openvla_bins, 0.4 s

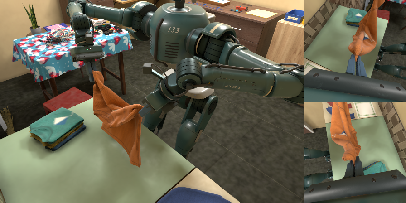R -226 -89 851, 20 97 10, -76 22 -62, 3. L -24 32 691, -55 47 69, 58 -38 72, 5. Base. Camera 738, -1 -79 -61

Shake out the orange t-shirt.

124 92 102 109 132 128 7 130 100 91 126 123 143 7 128 128 128
